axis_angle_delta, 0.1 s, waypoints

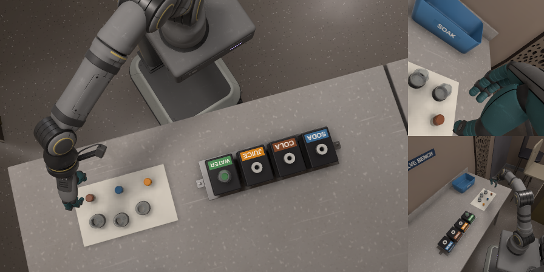R 331 -456 188, -1 1 -100, 73 -68 -1, 38, tips 13 14 104, 18 64 105, 3 65 105. Base. Camera 484 -203 1094, -11 8 -99, 54 84 0

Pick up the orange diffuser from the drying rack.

position: 0.2 -3.4 -6.5; rotation: -0.08 -0.05 -1.00 7.6; gripper: 3.8; thumb: 0.0 0.0 0.0; index: 0.0 0.1 0.0; middle: 0.0 0.0 0.0
base: 0.1 0.0 0.0
